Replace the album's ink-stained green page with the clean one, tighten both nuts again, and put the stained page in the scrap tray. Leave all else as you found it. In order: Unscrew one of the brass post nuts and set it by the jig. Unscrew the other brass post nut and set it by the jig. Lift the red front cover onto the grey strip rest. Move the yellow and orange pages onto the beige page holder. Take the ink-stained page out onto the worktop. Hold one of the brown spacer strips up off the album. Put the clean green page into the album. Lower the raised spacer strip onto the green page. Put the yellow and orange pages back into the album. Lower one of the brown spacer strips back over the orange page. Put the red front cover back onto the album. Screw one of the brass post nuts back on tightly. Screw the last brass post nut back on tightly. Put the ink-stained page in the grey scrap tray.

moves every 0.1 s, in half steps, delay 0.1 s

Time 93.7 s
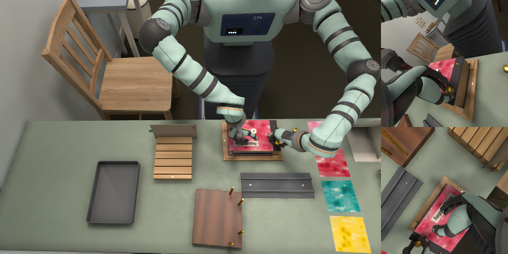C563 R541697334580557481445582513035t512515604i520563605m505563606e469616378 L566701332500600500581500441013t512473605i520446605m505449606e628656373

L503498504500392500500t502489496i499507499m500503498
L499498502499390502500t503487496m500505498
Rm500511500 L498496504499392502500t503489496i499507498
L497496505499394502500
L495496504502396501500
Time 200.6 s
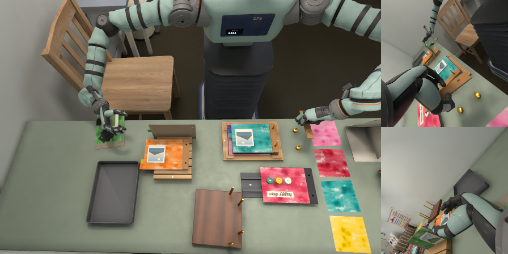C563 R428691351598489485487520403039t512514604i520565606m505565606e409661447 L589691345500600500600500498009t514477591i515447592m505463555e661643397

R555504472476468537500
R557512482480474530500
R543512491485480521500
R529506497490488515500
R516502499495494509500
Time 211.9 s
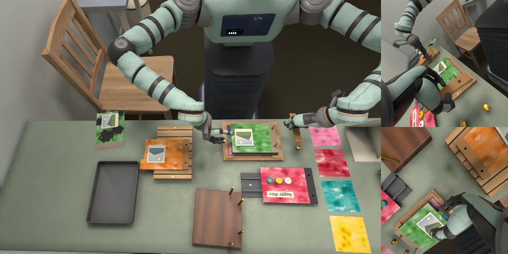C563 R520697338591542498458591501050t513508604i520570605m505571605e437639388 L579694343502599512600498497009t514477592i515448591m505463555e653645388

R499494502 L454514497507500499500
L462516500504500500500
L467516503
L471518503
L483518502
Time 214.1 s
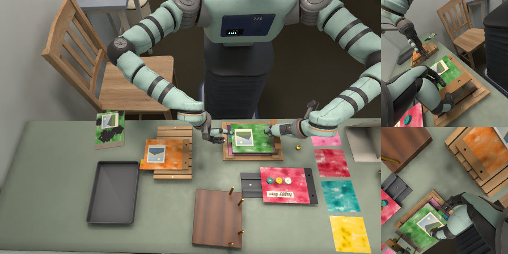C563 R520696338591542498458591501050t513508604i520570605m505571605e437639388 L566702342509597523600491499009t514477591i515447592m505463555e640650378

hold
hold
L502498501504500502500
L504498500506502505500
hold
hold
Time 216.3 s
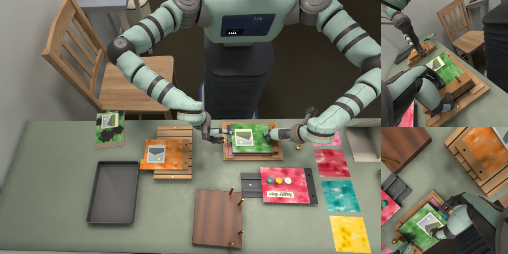C563 R519696337590543498457591501050t513508604i520570605m505571605e436638389 L566709343505596526600495498009t514477591i515447592m505463555e639655378

R422458494500510500500 Lt500502500i500498500
R409460494500510500500 Lt500503499i500496500
R404468493500508500500 L499496502t499507500i499491500m500500503
R402480494500506500500 L499484502t499505500m500500505
R400492498499504502500 L502470501t499503499m500500505
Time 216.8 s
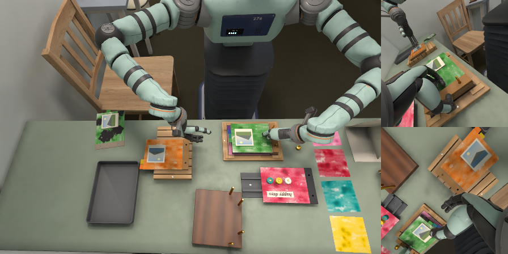C563 R497687335590542490458591505050t513508604i520570605m505571605e426634400 L566709343505596526600495498015t514481591i515443592m505463556e639655378

R397500499501504503500 L501458503t500501499m500500504e497474496
R399502500502504501500 L503450504
R399504500 L509450505498496499500
R399506500500502500500 L521454507496492500500m500500501
R401506501499504502500 L544464511488486501500
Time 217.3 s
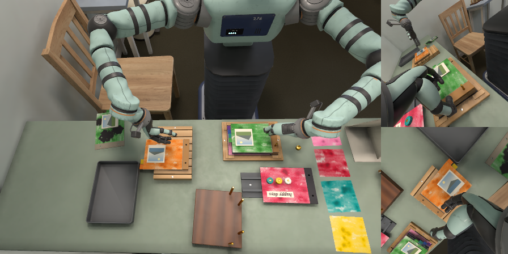C563 R469687334590543487458590507050t513508604i520570605m505571605e420635410 L566699343505597525600495499020t513484590i514438592m505464562e641649378

R402506501499504502500 L566474516482478500500
R411510502 L578478518479474501500
R427520503500502500500e502510492 L578480518481472502500
R452536502498502499500 L572482517481474502500
R472546501498502499500 L566484516484478501500
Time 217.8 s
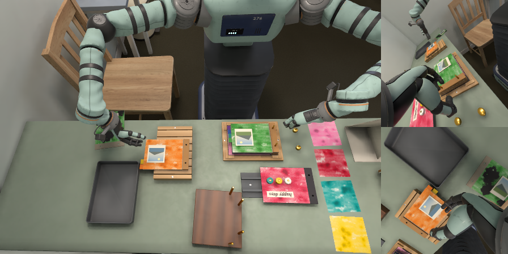C563 R443691334589542485458591507050t513508604i520570605m505571605e418637413 L583692346501600510598497521020t513484590i514438592m505464562e659642394

R487542503 L550488512489484499500
R495528504500500500500 L530492507494488499500
R498512504 L513496505496494500500
hold
L501496503
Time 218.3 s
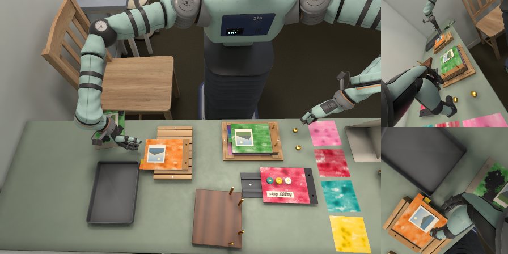C563 R439701334590541484460591507050t513508604i520570605m505571605e418641412 L594689348501600499594500535020t513484590i514438592m505464562e667638406

hold
hold
hold
R504496502
hold
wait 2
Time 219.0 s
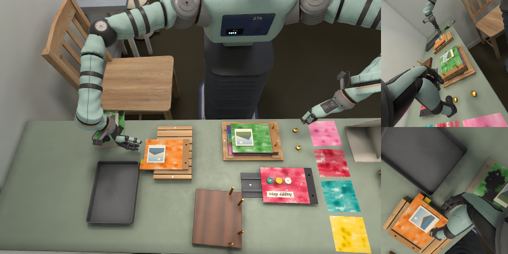C563 R439701334590541484459591507050t513508604i520570605m505571605e418641412 L594689348501600499594500535020t513484590i514438592m505464562e667637407

R504510500
R507522499
R513532497499502497500
R517534498
R527520496
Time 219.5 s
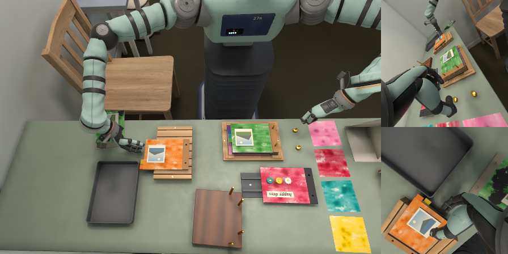C563 R441707333590540484460592507050t513508604i520570605m505571605e418643411 L594689348501600499594500535020t513484590i514438592m505464562e667637406

R536506496e504514493
R541498494
R539496495t500503500i500498500m500497500
R526490498498500490500t500505500m500498500
R513488500497500480500t500503500i500498500m500498500
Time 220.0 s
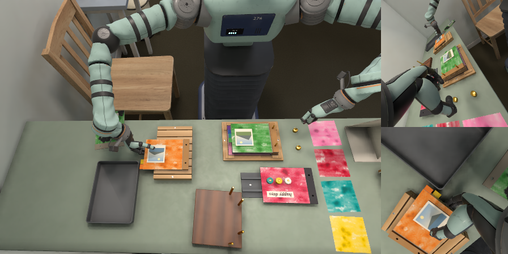C563 R450708331590539484461592507048t513509604i520569605m505569605e419645409 L594689348501600499594500535020t513484590i514438592m505464562e667638407

R503490504496500473500t500505500i500499500m500495500e498530504
R496490503493500470500i500498500m500498500e496544507
R496496503491500473500t500509499i500495500m500495499e497556505
R496500503494500477500t500508499e501564507
R498502504494500477500t500511498i499494499m500494498
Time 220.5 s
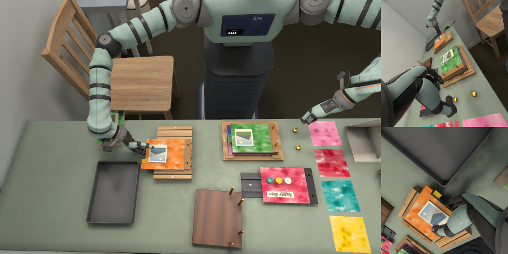C563 R451706331597516482484599502036t513517604i520566605m505565605e418654411 L594689348501600499594500535020t513484590i514438592m505464562e667638407

R498504504494500477500t500505499i499497499m500497499
R499502502495500479500t500505499i500497500m500497500
R498502504495500484500t500504499i500498500m500498500
Rt501509498i500492499m500493499
R501496503499500497500t501509498i500492499m500492499
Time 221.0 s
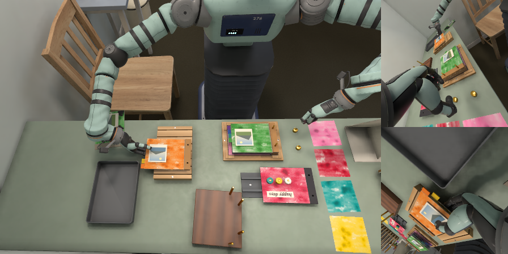C563 R450707331598497482502600497022t513526602i519561605m505561604e419668413 L594689348501600499594500535020t513484590i514438592m505464562e667638407

Ri500493499m500493499
Rt500506499i500494499m500494499
hold
Rt500506498i499495499m500495499
Rt500507498i499495499
Rt500508497
Ri500495499m500495499
Rt501509497
Ri499494499
Ri499494499m499494498
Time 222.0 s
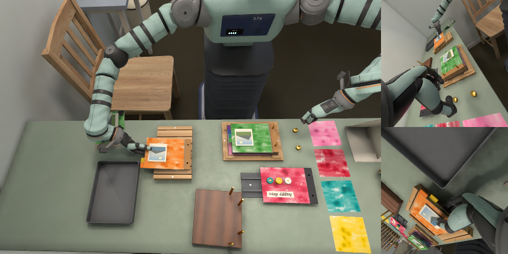C563 R450707331598497482503600497009t514532602i520553605m506553604e419669413 L594689348501600499594500535020t513484590i514438592m505464562e667638406

Rt501510497
hold
Ri499494498m500494498
Rt501511496i499493498
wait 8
Rt501512496
hold
hold
Rm499493498
hold
hold
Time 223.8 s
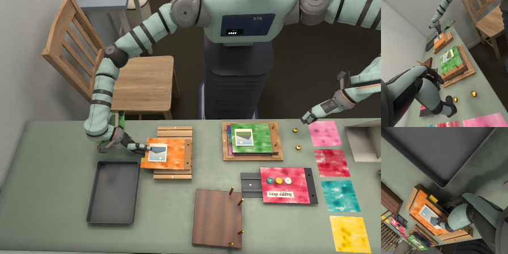C563 R450707331598497482503600497009t514532603i519553605m505553605e419669413 L594689348501600499594500535020t513484590i514438592m505464562e667638406

hold
hold
hold
Rt501512495
hold
Ri500494498
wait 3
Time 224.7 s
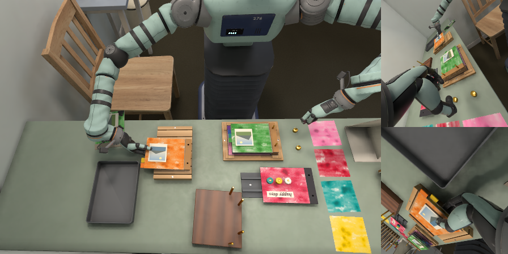C563 R450707331598497482503600497009t514532603i520553605m505552605e419669413 L594689348501600499594500535020t513484590i514438592m505464562e667638406

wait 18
Rm500493497
Ri499494498
hold
hold
Rt502512495
hold
Rt501512495
hold
hold
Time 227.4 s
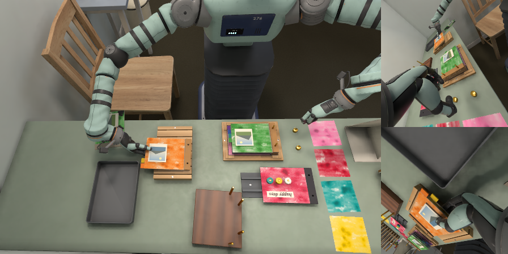C563 R450707331598497482503600497009t515532603i520553605m505552605e419669413 L594689348501600499594500535020t513484590i514438592m505464562e667638406

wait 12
Rt500512495
hold
hold
hold
hold
Ri499494499
hold
hold
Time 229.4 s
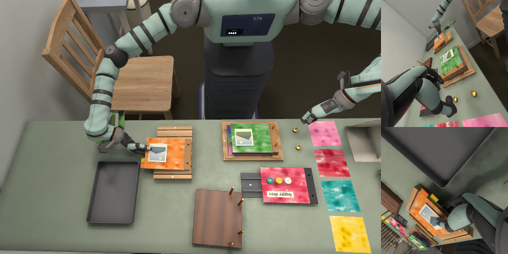C563 R450707331598497482503600497009t514532603i520553605m505552605e419669413 L594689348501600499594500535020t513484590i514438592m505464562e667638406

Ri499493498
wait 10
R501492503t500512495
R501484503499500497500
R503478504
R503472504i499494498
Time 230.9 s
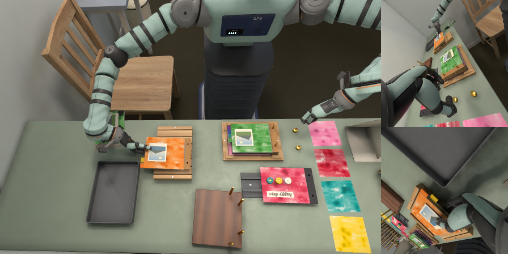C563 R450705331598496482504600497009t514532603i520553605m505552605e419669413 L594689348501600499594500535020t513484590i514438592m505464562e667638406

R501460503
R505452503e499498502
R521452507e498502508
R539460511e497508510
R560474515e500520513
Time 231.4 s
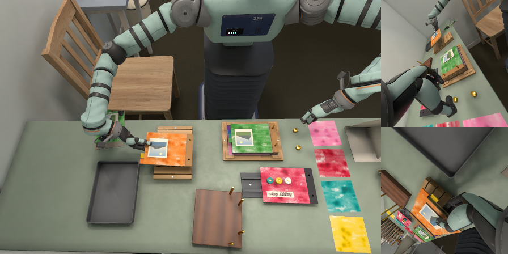C563 R453695332598496482503600497009t514532603i519553605m505552605e418667415 L594689348501600499594500535020t513484590i514438592m505464562e667637407

R577488517e501524512
R585492519
R587494520498498499500
R588492521
R587494523
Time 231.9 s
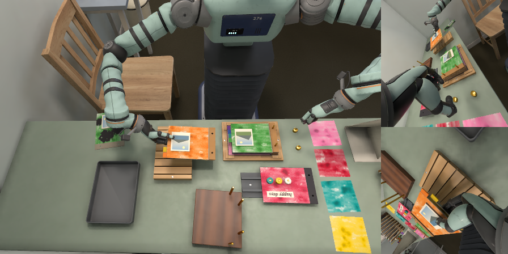C563 R475693336598496483503600497009t514532603i519553605m505552605e417671419 L594689348501600499594500535020t513484590i514438592m505464562e667638406

R587494523500500500500
R587494520497500501500
R587496520
R588496521
R587494520500498500500
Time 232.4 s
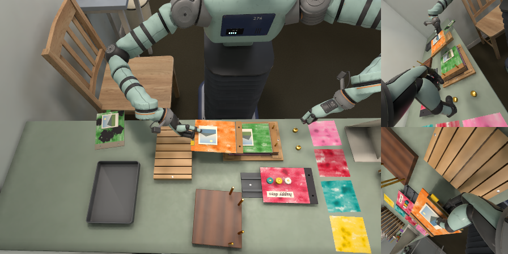C563 R499692342598496483503600495009t514532603i519553605m505552605e419673417 L594689348501600499594500535020t513484590i514438592m505464562e667638406

R585494519
R577496517
R568498512499500502500
R561500509
R554500508t499512495
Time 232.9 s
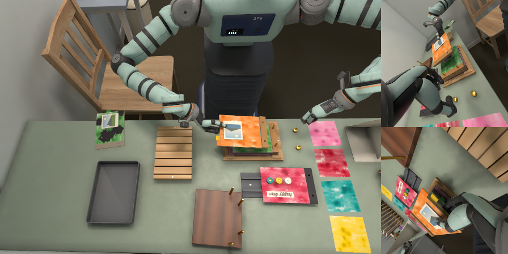C563 R520692345599497484502600495009t514532603i519553605m505552605e424675408 L594689348501600499594500535020t513484590i514438592m505464562e667638406

R547502504
R542502501
R531502500
R520500501
hold
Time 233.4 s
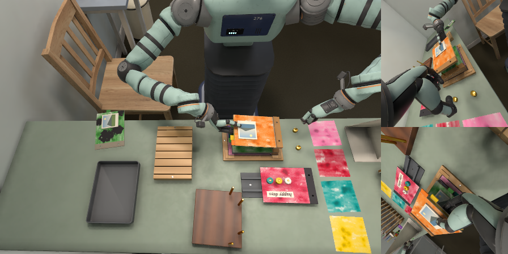C563 R532693346599497484502600495009t514532603i519553605m505552605e431678401 L594689348501600499594500535020t513484590i514438592m505464562e667638406

Rt500513495
hold
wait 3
R498498504
hold
Rt501513495
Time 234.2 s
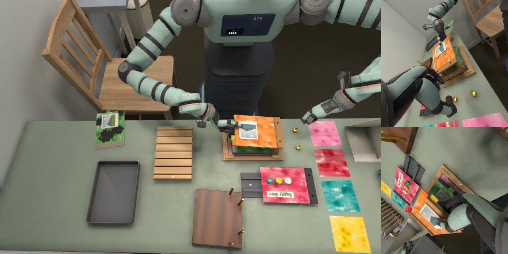C563 R532693346599497484502600495009t514532603i519553605m505552605e431678400 L594689348500600499594500535020t513484590i514438592m505464562e667638407

hold
hold
hold
hold
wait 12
R499498502498500499500
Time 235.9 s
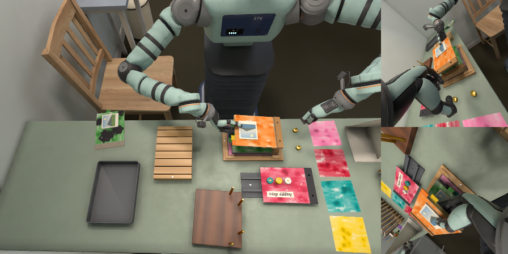C563 R532693346599497484502600495009t514532603i519553605m505552605e431678401 L594689348500600499594500535020t513484590i514438592m505464562e667638407

R499500502496498500500
R497504501494496504500
R497502501495498502500
hold
hold
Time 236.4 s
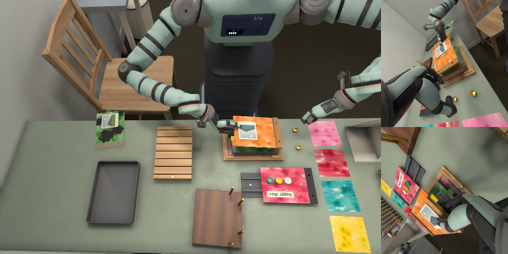C563 R532695346599498485501600492009t514532603i519553605m505552605e431678401 L594689348500600499594500535020t513484590i514438592m505464562e667638407

hold
hold
hold
hold
hold
hold
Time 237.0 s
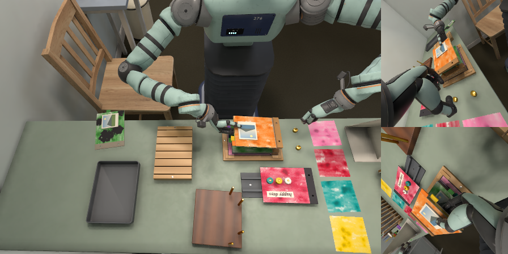C563 R532695346599498485501600492009t514532603i519553605m505552605e431679401 L594689348500600499594500535020t513484590i514438592m505464562e667638407

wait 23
Rt500513494
hold
hold
hold
hold
hold
